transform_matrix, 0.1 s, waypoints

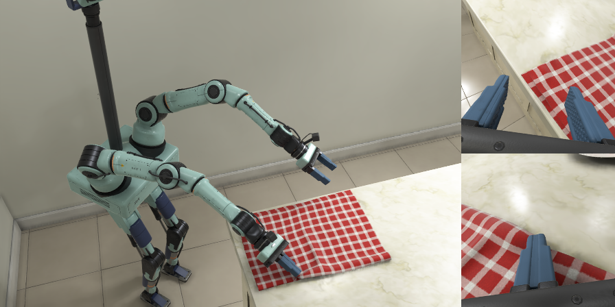R 782 -181 929, 90 -12 -41, -14 -99 0, 0. L 728 222 988, 85 7 -53, 8 -100 0, 70. Camera 1092 -1016 2235, -40 63 -67, 86 50 -4
right matrix: 0.407 -0.136 0.903 0.782 -0.059 -0.991 -0.123 -0.181 0.912 -0.003 -0.411 0.929; gripper: 0.000
left matrix: 0.528 0.084 0.845 0.728 0.045 -0.996 0.071 0.222 0.848 0.000 -0.530 0.988; gripper: 0.070

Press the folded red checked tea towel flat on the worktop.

right matrix: 0.406 -0.141 0.903 0.782 -0.055 -0.990 -0.130 -0.180 0.912 0.003 -0.410 0.926
left matrix: 0.523 0.084 0.848 0.728 0.045 -0.996 0.071 0.222 0.851 0.001 -0.525 0.987
